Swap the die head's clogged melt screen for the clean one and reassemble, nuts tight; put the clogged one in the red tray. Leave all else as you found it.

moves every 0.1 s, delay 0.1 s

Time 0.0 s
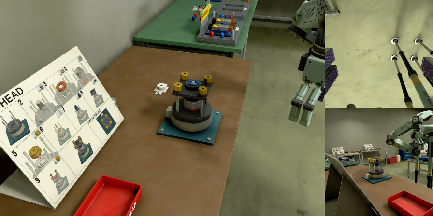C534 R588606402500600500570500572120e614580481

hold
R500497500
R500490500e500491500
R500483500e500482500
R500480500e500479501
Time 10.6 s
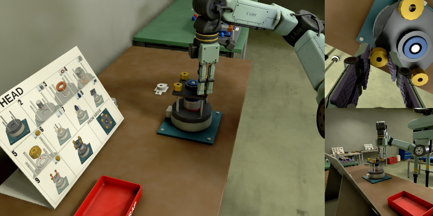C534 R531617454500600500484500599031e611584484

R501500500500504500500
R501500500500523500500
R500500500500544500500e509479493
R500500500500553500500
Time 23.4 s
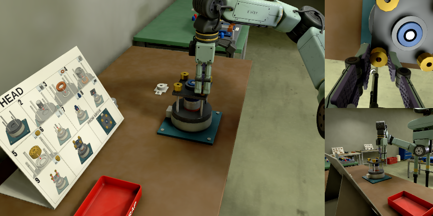C534 R531616455500600500501500600026e613581483

R500501499500480499500
R500501499500495500500
hold
hold
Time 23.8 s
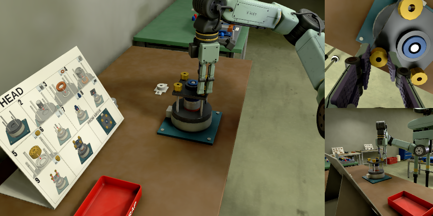C534 R531616455500600500483500599026e612583484

R500501499500500500514
R500501499500500500510
hold
hold
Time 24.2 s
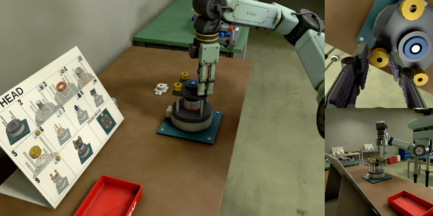C534 R531617454500600500483500599036e612583484

R501500500500513500500
R501500500500535500500e507483494
R500500500500550500500
R500499500500555500500
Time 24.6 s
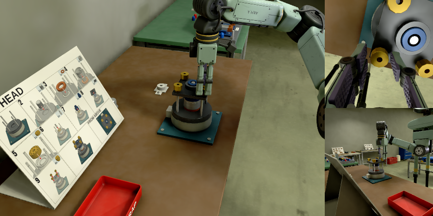C534 R531617454500600500517500599036e613580483

R500500500499555500500
R500500501500555500500e506486494
R500500500500555500500e502494497
R500500500500554500500e501498499
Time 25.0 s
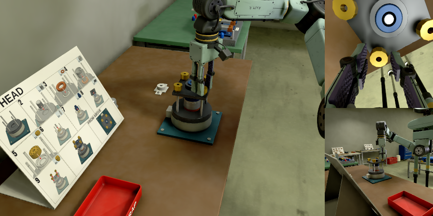C534 R531617454500600500584499554036e616571479

R500500500500555500500e501501501
R500500500500555501500e500504502
R500500500500555500500e500501500
R500500500500556500500e500501500
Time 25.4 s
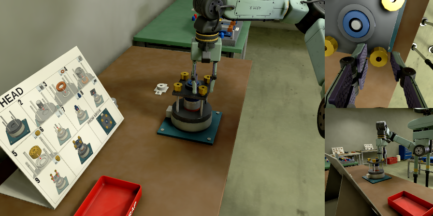C534 R531617454500600500594500465036e616571479

R500500500500555500500e501497499
R500500500500555500500e500499500
R500500500500556500500e498504502
R500500500500554500500e500501500
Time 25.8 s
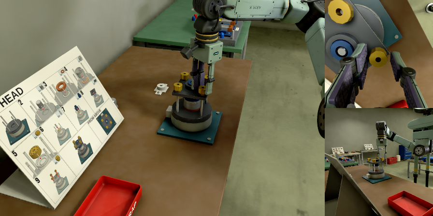C534 R531617454500600500546500411036e616571479

R500500500500554500500e500500500
R500500500500556500500e500500500
R499500500500556500500e500498499
R500500500500555500500e500500500
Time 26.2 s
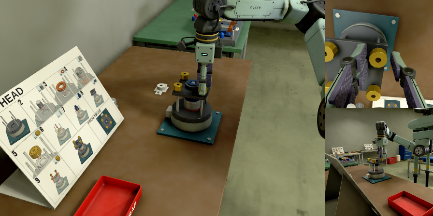C534 R531617454500600500456500410036e616571479

R500500500500554500500e501498499
R500500500500555500500e500500500
R500500500500555500500e499504502
R500500500500554500500e500500500
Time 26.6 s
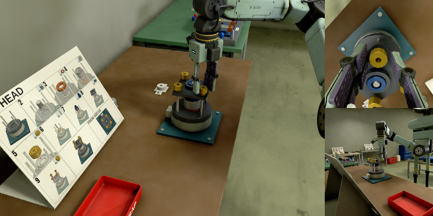C534 R531617454500600500404500470036e616571479

R500500500500555500500e501500500
R500500500500554500500e501500500
R500500500500555500500e500498499
R500500500500555499500e499499500
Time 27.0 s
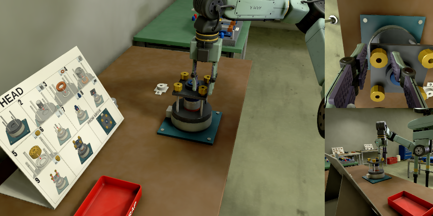C534 R531617454500600500409500541036e617571479

R500500500500541499482e499501501
hold
R500500500500491500500
R500500500500465500500
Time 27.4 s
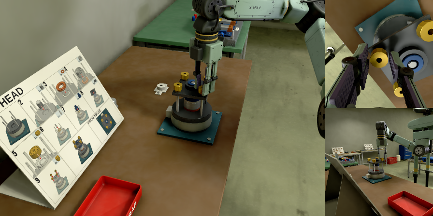C534 R531617455500600500432500574027e616572479

R500500499500450500500e491524510
R500500499500446500500e493520508
R500500499500443500500e496511504
R500500499500444500500e498506502
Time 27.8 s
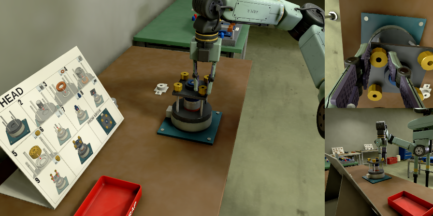C534 R531617455500600500401500515027e613578482

R500500499499445500500e499503501
R500500499499445500500e501497499
R500500499500445500500e499500500
R500500499500446500500e500500500
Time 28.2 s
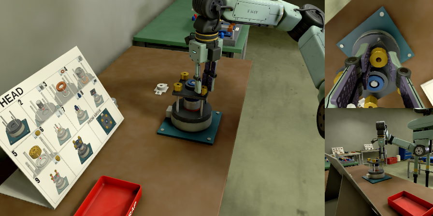C534 R531617455500600500422500437026e613579482

R500500499500446500500e501499500
R500500499500444500500e500500500
R500500499500444500500e501498499
R500500499500445500500e500501500
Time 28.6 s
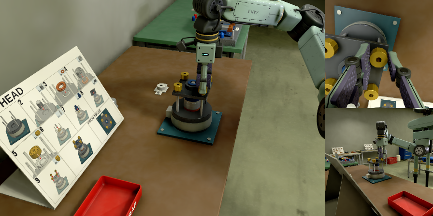C534 R531616455500600500504500400026e613579482

R500500499500446500500e500499500
R500500499500444500500e500499500
R500500499500444500500e499500500
R500500499500445500500e498504501
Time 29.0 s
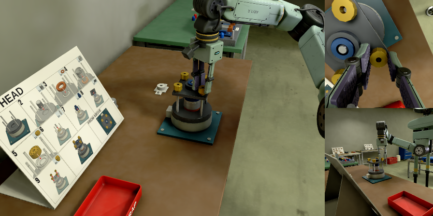C534 R531616455500600500576500435026e613579483

R500500499500446500500e498503501
R500500499500444500500e500498499
R500500499500445500500e499501500
R500501499500445500500e500499499
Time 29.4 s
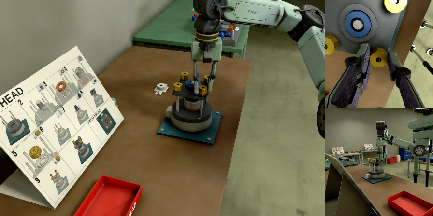C534 R531616455500600500599500511026e613580483

R500501499500445500500e500498499
R500501498500446499500e499499500
R500501498500445499500e499497499
R500501498500445500500e498503501
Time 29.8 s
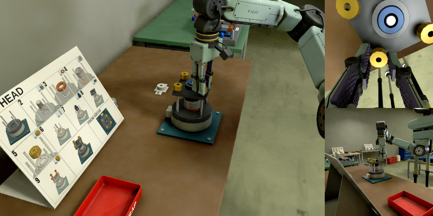C534 R531616455500600500567500574026e613579483

R500501499500445500500e496507502
R500501499500445499500e497505502
R500501498500458499500
R500501498500479499500
